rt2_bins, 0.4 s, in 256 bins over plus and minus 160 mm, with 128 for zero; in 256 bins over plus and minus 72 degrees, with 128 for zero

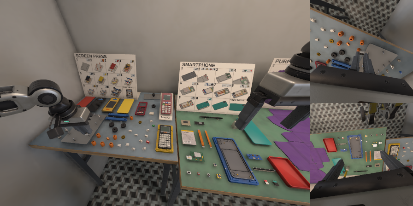R 289 -277 250, 0 0 -100, 0 100 0, 110. L 411 275 86, 15 -6 -99, -1 100 -6, 12. Base. Camera 127 -3 442, 80 -3 -60, -3 -100 0

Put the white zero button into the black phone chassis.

0 128 128 128 128 128 128 0 119 40 128 124 133 122 239 128 128 128
